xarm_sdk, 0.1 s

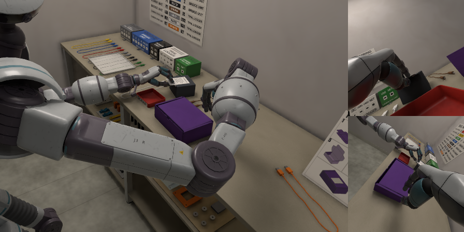R 773 -144 1014, 0 -2 -100, 8 100 -2, 20, tips 22 38 153, 30 78 154, 6 78 154. L 855 274 931, 83 -25 -50, -48 14 -87, 2, tips 21 -45 153, 30 -68 155, 6 -68 155. Base. Camera 11 -875 1697, 50 65 -57, 81 -58 6
right.set_servo_cartesian([772.7, -144.4, 1013.9, -179.0, 0.2, 175.3])
right.set_gripper_position(140)
right.move_thumb(21.5, 38.0, 153.0)
right.move_index(29.9, 77.7, 154.2)
right.move_middle(5.7, 78.3, 154.3)
left.set_servo_cartesian([855.1, 273.9, 931.4, -119.7, -0.2, -106.5])
left.set_gripper_position(17)
left.move_thumb(21.3, -44.8, 153.3)
left.move_index(30.0, -67.6, 154.6)
left.move_middle(6.1, -67.6, 154.6)
base.move(0.0, 0.0, 0.0)

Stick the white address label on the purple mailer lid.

right.set_servo_cartesian([772.8, -144.4, 1013.8, -179.0, 0.2, 175.3])
right.set_gripper_position(145)
right.move_thumb(21.7, 37.9, 153.0)
right.move_index(29.9, 77.9, 154.3)
right.move_middle(5.7, 78.7, 154.5)
left.set_servo_cartesian([855.2, 273.9, 930.7, -119.8, -0.2, -106.5])
left.set_gripper_position(1)
left.move_thumb(24.3, -70.8, 143.3)
left.move_index(29.0, -50.6, 147.7)
left.move_middle(6.1, -61.6, 150.6)
base.move(0.0, -0.1, 0.0)
